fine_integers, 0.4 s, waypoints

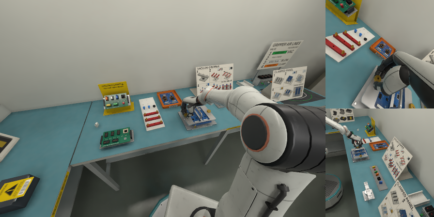R 634 192 77, 0 1 -100, 77 63 0, 20, tips 22 46 177, 34 88 178, 9 86 177, -14 61 79, -31 59 72. Base. Head 18 42. Camera 20 183 667, 71 23 -67, 31 -95 0
63401,19240,7683,-13416,-28322,-82,2002,2189,4575,17659,3368,8772,17792,851,8641,17667,-1423,6081,7916,-3114,5937,7199,0,0,0,3157,7346

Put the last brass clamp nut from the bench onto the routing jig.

63473,19249,7487,-15098,-27592,25,603,2247,6046,17239,3287,8072,17578,872,8182,17480,-1479,6064,7955,-3030,5872,7290,-30,33,0,3159,7346
